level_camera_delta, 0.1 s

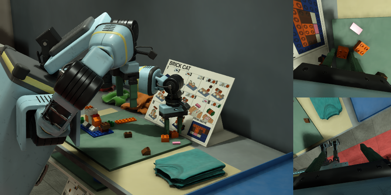R -69 473 1436, 0 100 0, 38 0 -92, 110. L 101 778 1899, 0 100 0, -93 0 -36, 44. Base. Camera 1613, 0 31 95, 100 1 0

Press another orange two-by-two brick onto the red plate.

R500500500 L500505500500500500500 B500500500
